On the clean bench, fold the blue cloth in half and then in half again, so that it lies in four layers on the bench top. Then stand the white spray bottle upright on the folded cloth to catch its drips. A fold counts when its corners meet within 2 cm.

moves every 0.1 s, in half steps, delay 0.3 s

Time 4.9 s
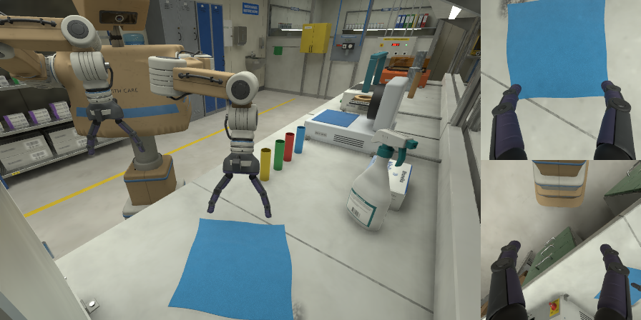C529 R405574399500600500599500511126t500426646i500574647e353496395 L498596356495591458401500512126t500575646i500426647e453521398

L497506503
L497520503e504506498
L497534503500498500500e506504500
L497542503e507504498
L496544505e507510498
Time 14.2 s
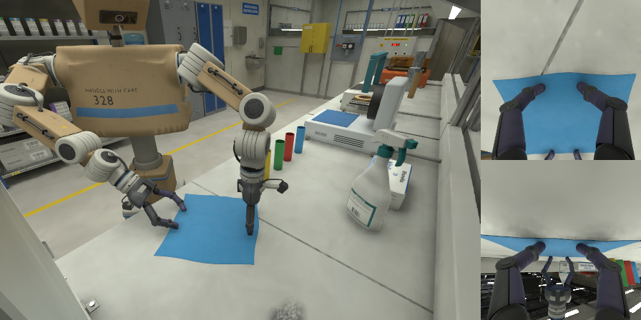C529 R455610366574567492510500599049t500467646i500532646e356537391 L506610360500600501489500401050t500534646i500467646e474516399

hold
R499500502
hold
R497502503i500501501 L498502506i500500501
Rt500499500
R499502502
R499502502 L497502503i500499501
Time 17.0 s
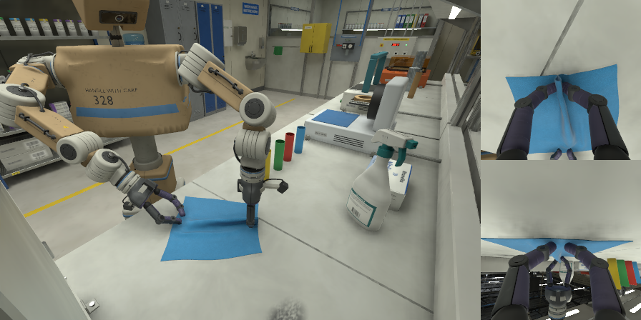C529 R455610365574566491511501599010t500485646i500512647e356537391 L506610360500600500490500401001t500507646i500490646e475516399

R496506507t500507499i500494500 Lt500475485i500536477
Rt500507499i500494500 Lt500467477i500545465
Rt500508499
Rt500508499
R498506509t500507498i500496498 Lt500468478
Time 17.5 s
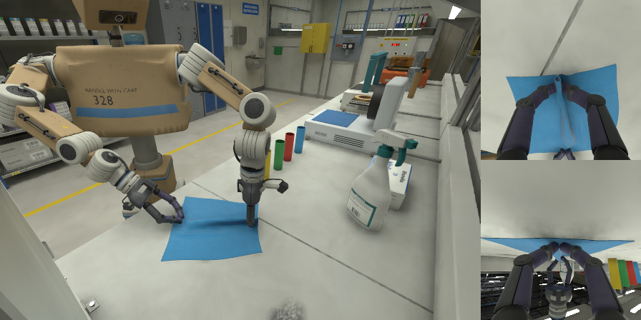C529 R455610365574566491511501599000t500490647i500505647e356537391 L506610360500600500490500401000t500506646i500490647e475516399

R498506509t500516492i500478488
Rt500528483i500462473
Rt500535475i500453459
hold
hold
R495496506i500454460
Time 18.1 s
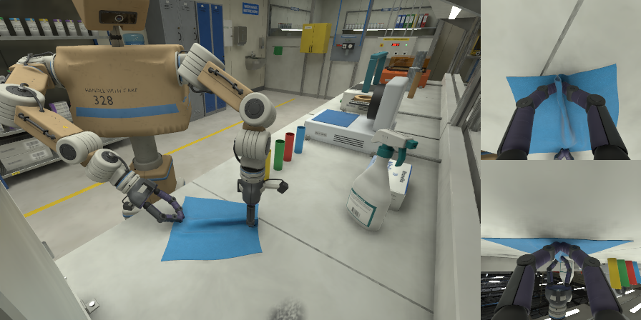C529 R455610365574566491511501599000t500494647i500504648e356537391 L506610360500600500490500401000t500505646i500491646e475516399

R495488506t500532477i500454461
R497480503t500519487i500468477
R497478500t500492498i500502495
R497482495501500498500t500472500i500529499
R499490489t500473501i500533501
R499496486t500478501i500529502
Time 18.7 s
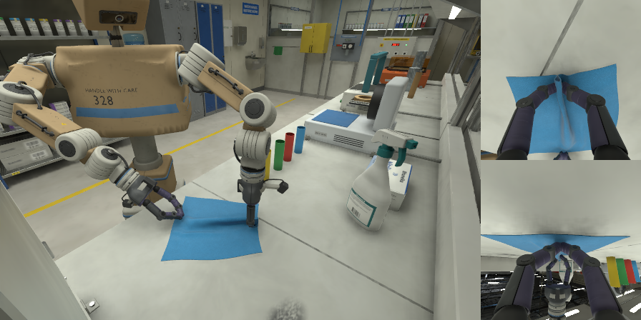C529 R455608366574567492511500599000t500493646i500503647e356536391 L506610360500600500490500401000t500505646i500491646e475516399

R499498489i500514500
R497498495
R497498500
hold
hold
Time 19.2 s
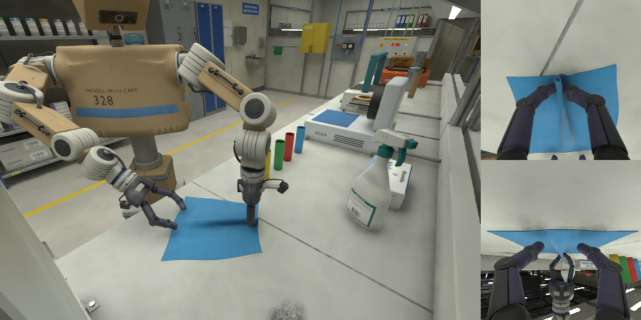C529 R455606362574567492511499599054t500464646i500535647e356536391 L506610360500600500490500401000t500505646i500491646e474516399

hold
Re497516503
hold
Re493526505
R499502502500500497500
R500512503
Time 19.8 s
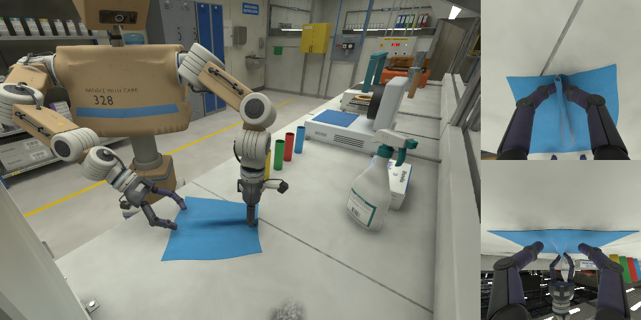C529 R455607362574567493511499599056t500464646i500536647e356537391 L506610360500600500490500401000t500505646i500491646e474516399

R505516504500500497500
R505518504
R502510501
R499504502
R497504503500500500500
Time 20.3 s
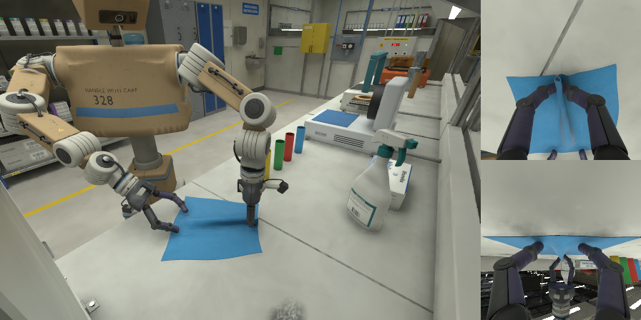C529 R456610362575565493510499599056t500464646i500536647e356542392 L506610360500600500490500401000t500505646i500491646e474516399

hold
Rt500498500
hold
Rt500498501
R497502503
Rt500498501
hold
Rt500497501
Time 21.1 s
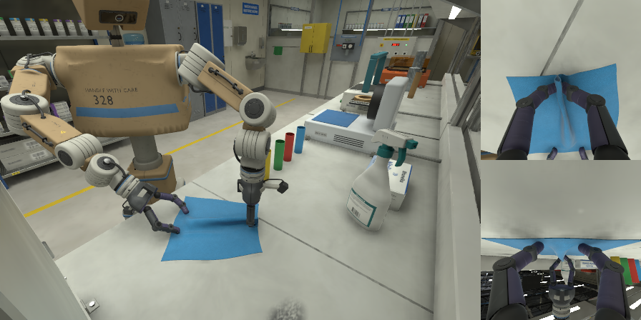C529 R457610362576565492511500599055t500464646i500536646e357544393 L506610360500600500490500401000t500505646i500491646e475516399

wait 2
Ri500499501
hold
Rt500497500
R497504503
Rt500499500i500498500
Rt500504500i500494500
Rt500505500
hold
R496502505t500505500i500494500
Rt500505500i500494500
R496504505t500505500i500494500
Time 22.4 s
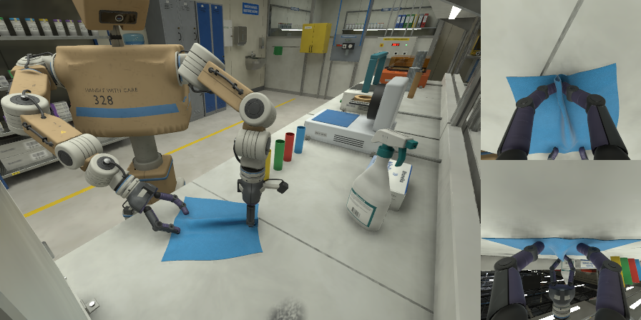C529 R457610362576565492511500599051t500465646i500533647e357543393 L506610360500600500490500401000t500505646i500491646e475516399

Rt500506500i500494500
Ri500494500
Rt500506499i500493499
R496502505t500506499i500493499
Rt500506500i500493500
R496504505i500495500
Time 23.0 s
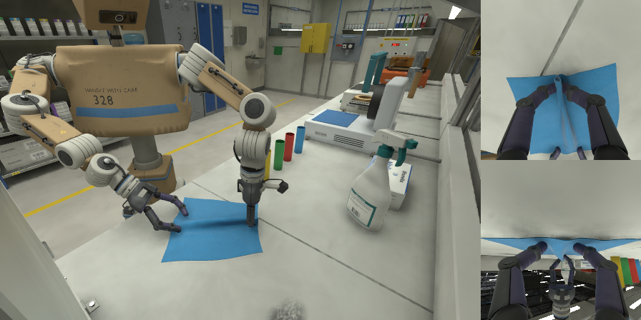C529 R457610362576564492511500599040t500470646i500527647e357543393 L506610360500600500490500401000t500505646i500491646e475516399

Rt500505500i500495500
R496504507t500506500i500494500
Ri500494500
Rt500506500i500494500
Rt500507499i500494499
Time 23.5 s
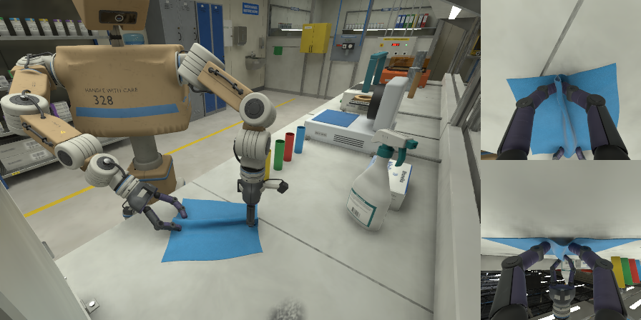C529 R457610362576564492511500599027t500475646i500519647e357543393 L506610360500600500490500401000t500505646i500491646e475516399

R496502507t500507499i500494499
Rt500507499i500494500
R496504507t500506499
Rt500506500i500495500
Ri500495500
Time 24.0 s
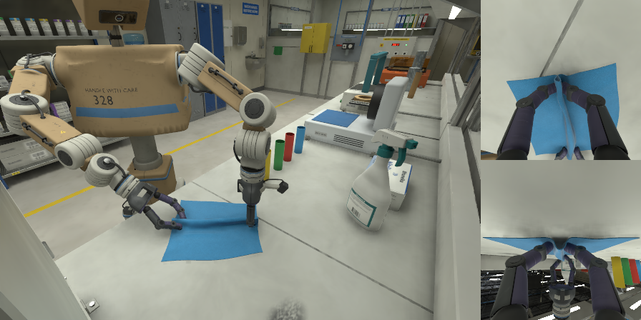C529 R457610362576565492511500599013t500481647i500511646e357543393 L506610360500600500490500401000t500505646i500491646e475516399

Rt500506500i500495500
Rt500507499i500495500
Rt500507499
R496504507t500508499
hold
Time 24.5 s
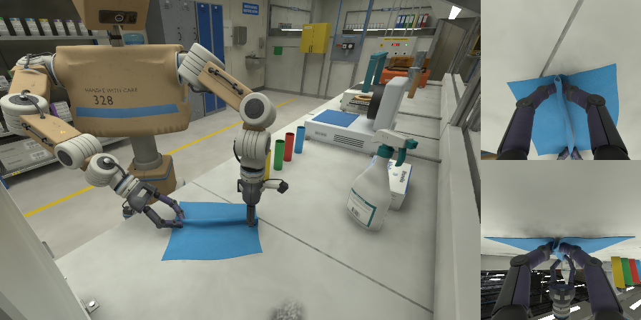C529 R457610362576564492511500599001t500486647i500504647e357543393 L506610360500600500490500401000t500505646i500491646e475516399

Rt500511495i500485493
R499504507t500524487i500467479
Rt500534478i500455463
Rt500536476i500454460
R496502507
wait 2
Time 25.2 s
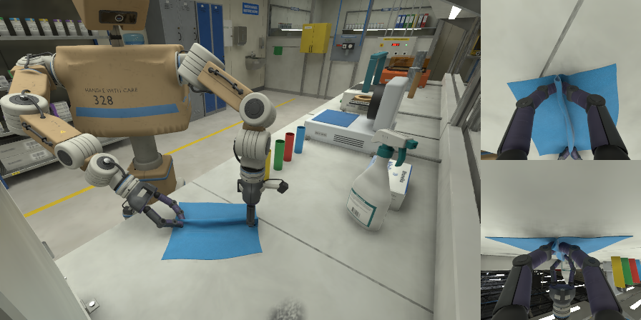C529 R457610362576565492511500599000t500488647i500504648e357543393 L506610360500600500490500401000t500505646i500491646e475516399

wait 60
R496494505500500500500
R498490506t500535477i500454461
Rt500524485i500467475
Rt500502495i500497493
Rt500486499i500520499
Rt500483500i500525500
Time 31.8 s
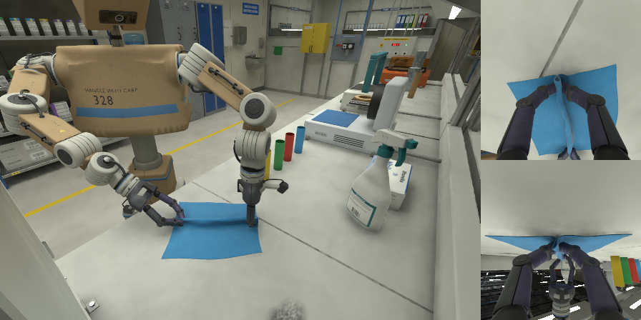C529 R457609362576565492511500599000t500488647i500504647e357543393 L506610360500600500490500401000t500505646i500491646e475516399

Rt500483502i500526502
Rt500493501i500512501
Rt500499500i500503500
R494496500
R489496491t500501500
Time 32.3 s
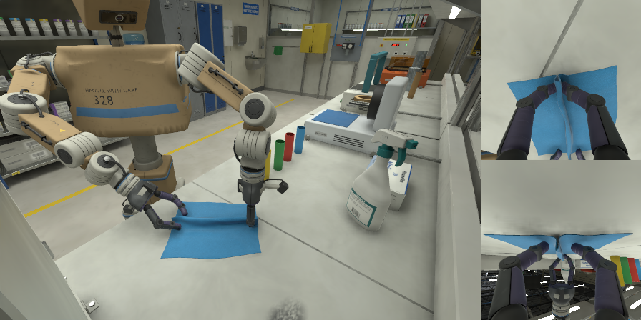C529 R457609362576565492511500599039t500472646i500527646e357543393 L506610360500600500490500401000t500505646i500491646e474516399

R486496483t500501500
R489498488
hold
hold
hold
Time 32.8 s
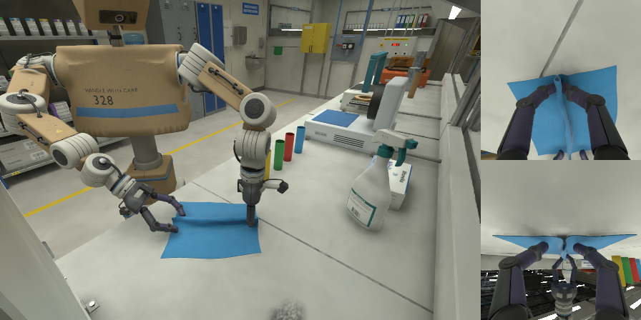C529 R455609359576565492511500599039t500472646i500528646e356543392 L506610360500600500490500401000t500505646i500491646e474516399

R496500502
R496506502
R497510503
R497508503
R496508505
R496506505502500501500t500502500i500497500
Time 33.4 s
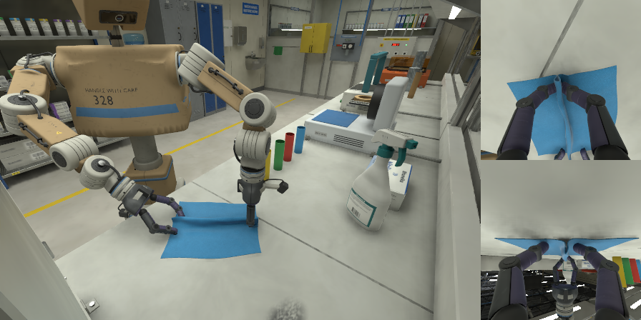C529 R455610359576564492511500599038t500473646i500528646e356543393 L506610360500600500490500401000t500505646i500491646e474516399

Rt500505499i500492498
R496504505t500509498i500487497
Rt500517495i500476492
Rt500527489i500465483
Rt500530486i500463478
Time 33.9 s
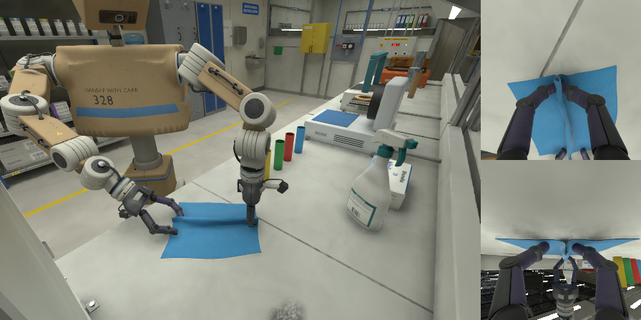C529 R455610359576564491511500599033t500474645i500524645e357544393 L506610360500600500490500401000t500505646i500491646e475516399

Rt500523489i500472483
R496500505
R496502505t500522488i500471482
Rt500523487i500470481
Rt500524487
Ri500469480
hold
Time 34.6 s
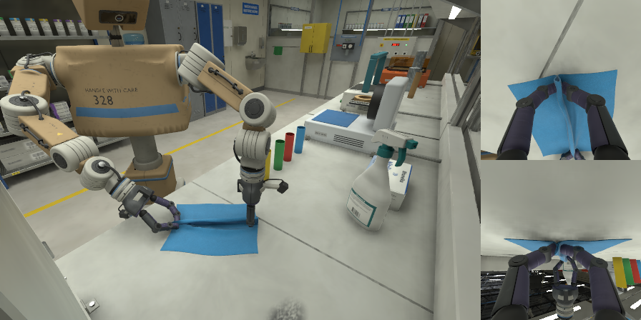C529 R455611359576564492511500599000t500491642i500505641e357544393 L506610360500600500490500401000t500505646i500491646e475516399

Rt500524486i500468479
hold
Rt500525485
hold
Rt500521488i500472482
Rt500506497i500490496
Rt500487502i500514504
R499502504t500480503i500523505
Rt500477504i500527505
Rt500478504i500518503
R493502502t500484503i500512502
Rt500488502i500507501
Rt500495501i500502501
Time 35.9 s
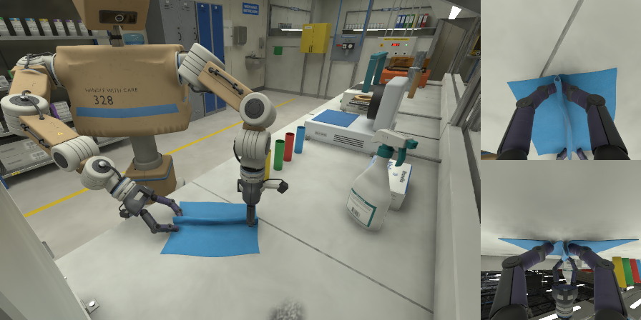C529 R456610359576564492511500599028t500478644i500522645e357544393 L506610360500600500490500401000t500505646i500491646e475516399

R496504502t500507499i500489498
Rt500517496i500476494
Rt500526492i500465487
Rt500522493i500474490
Rt500510498i500491498
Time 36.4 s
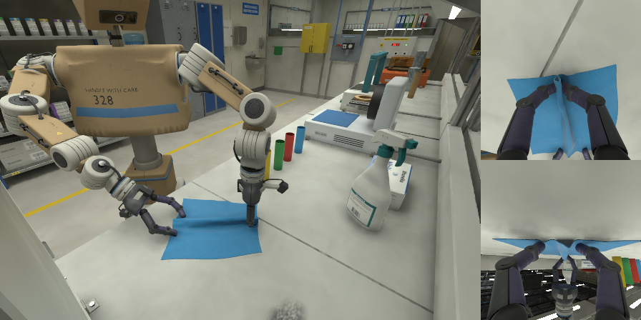C529 R455610359576564492511500599048t500467646i500531647e356544393 L506610360500600500490500401000t500505646i500491646e475516399

Rt500501502i500502503
Rt500499503i500504504
Ri500505504
Rt500497502i500505503
R497500503t500497502i500504502
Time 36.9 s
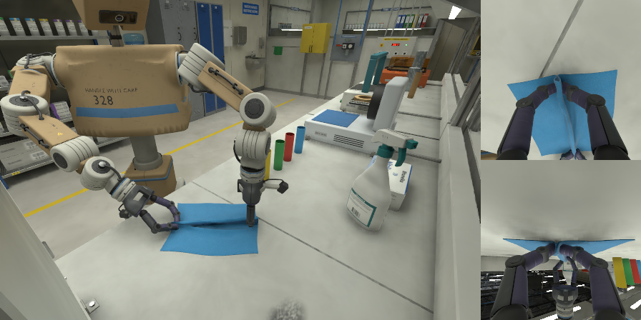C529 R455611359576565492511500599001t500488642i500505640e357544393 L506610360500600500490500401000t500505646i500491646e475516399

Ri500503502
R497496503t500496503i500503502
R497492503t500495503i500504502
R497490503t500495502i500506502
R497490503t500492501i500510501
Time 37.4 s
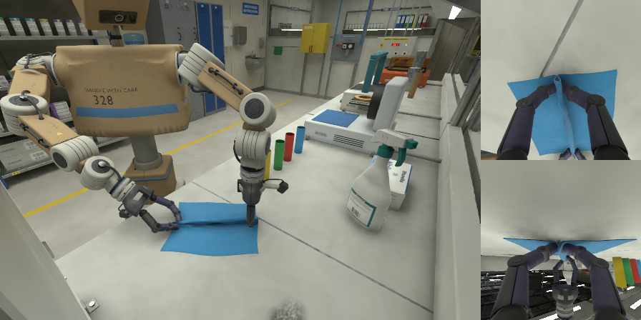C529 R455610359576565492511500599007t500487643i500511644e357544393 L506610360500600500490500401000t500505646i500491646e475516399

Rt500493500i500510501
Ri500507500
R496496502
hold
hold
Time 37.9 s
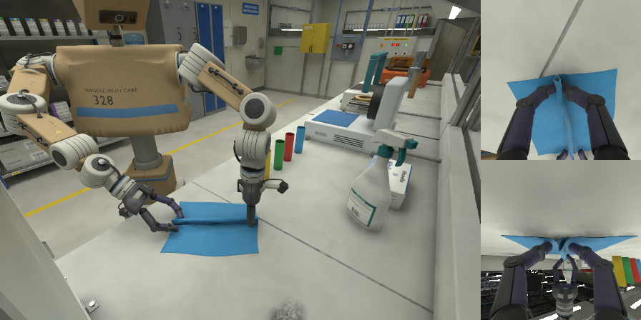C529 R455609359576565492511500599027t500477646i500521647e356543392 L506610360500600500490500401000t500505646i500491646e475516399

R499494507496500502500
R500492513492500503500
R500494513
hold
hold
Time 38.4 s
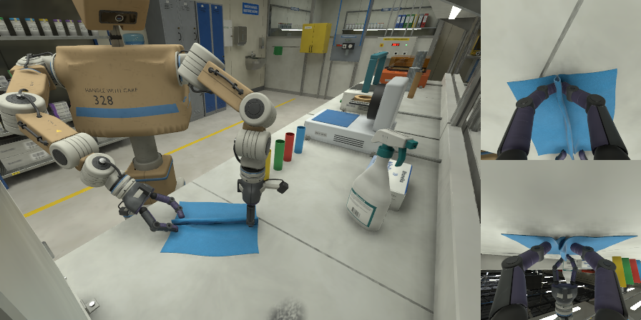C529 R455609360575565491511502599030t500476646i500523646e356542392 L506610360500600500490500401000t500505646i500491646e474516399

R498498506
R498502509
R498506509
R498510506
R496510505
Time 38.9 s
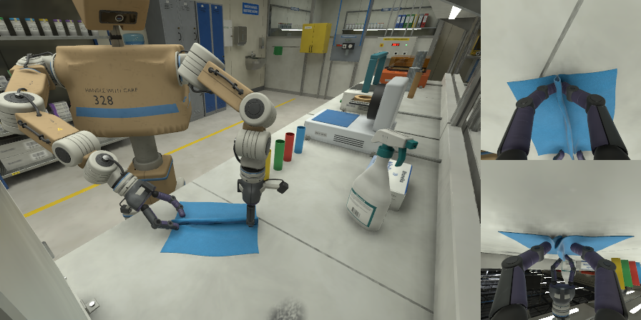C529 R456609361575566490511503599030t500476646i500523646e356542392 L506610360500600500490500401000t500505646i500491646e474516399

R495508503499500502500
Ri500501501
R496506502
R494504500t500505500i500498501
Ri500497501
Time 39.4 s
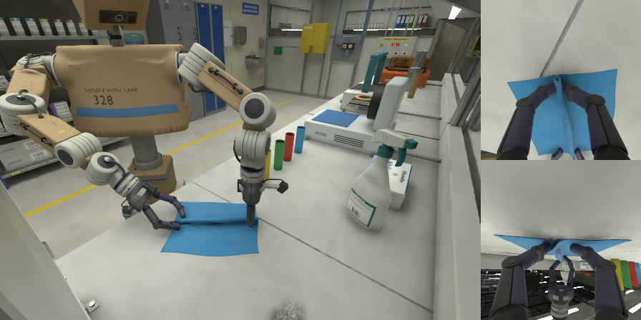C529 R456610362575565490511503599029t500476646i500522645e356543392 L506610360500600500490500401000t500505646i500491646e475516399

hold
R496502502t500505500i500496501
hold
Rt500505500i500496500
R496504499t500505500i500495500
Ri500495500
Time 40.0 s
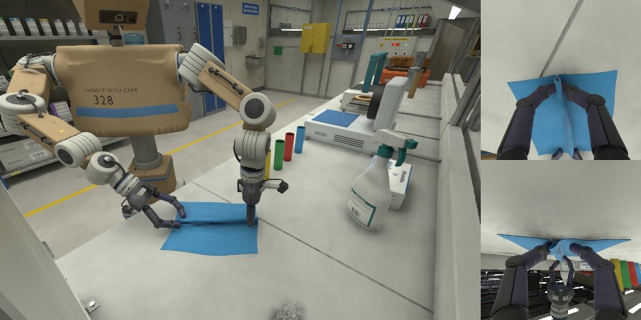C529 R456610362575565490510503599023t500482646i500521646e356543392 L506610360500600500490500401000t500505646i500491646e475516399

R496502499t500505500i500495500
Rt500505500i500495500
Rt500505500i500494500
Rt500505500
Rt500505500i500494500
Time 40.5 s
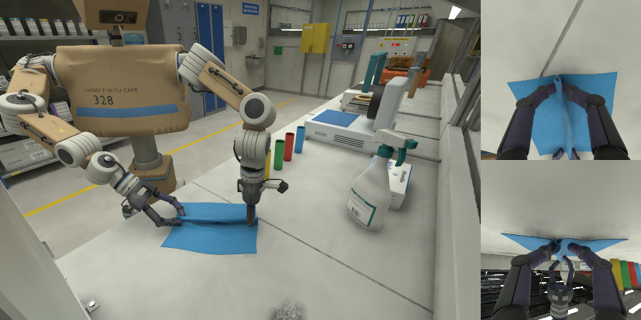C529 R456610362575566490510503599012t500489646i500518647e356543392 L506610360500600500490500401000t500505646i500491646e475516399

Rt500505500i500494500
Rt500505500i500494500
R494504500i500493500
Rt500503499
Rt500507497i500490496
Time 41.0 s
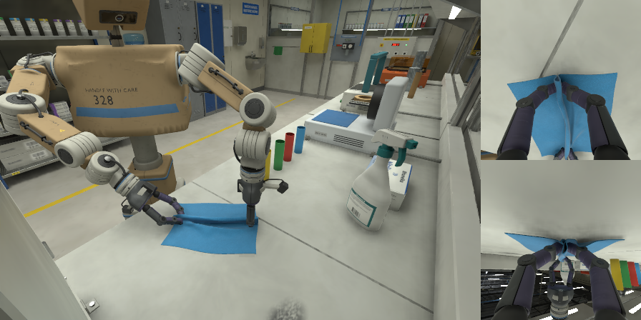C529 R456610362575566490510503599001t500496646i500514647e356543392 L506610360500600500490500401000t500505646i500491646e475516399

R497504500t500519489i500472485
R497502500t500530480i500458471
Rt500534475i500452464
hold
hold
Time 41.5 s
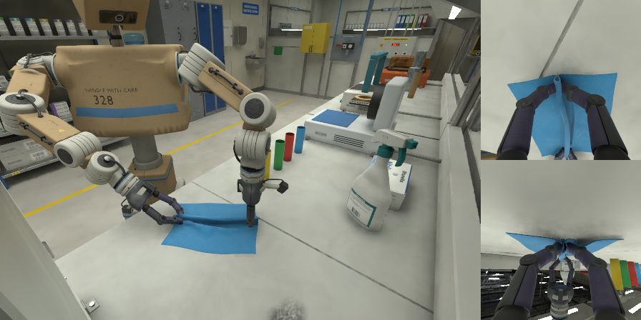C529 R456610362575565490510503599000t500497647i500513648e356543392 L506610360500600500490500401000t500505646i500491646e475516399

R495486496 L497484500497500500500
R494468492 L497462492494500500500
R493450489503500500500t500532478i500455468 L496442486490500499500
R493444489t500527483i500461476 L495434485489500501500
R493444489t500521487i500469483 L495434485489500501500
R495442490503502500500t500518490i500473487 L496434486489500501500
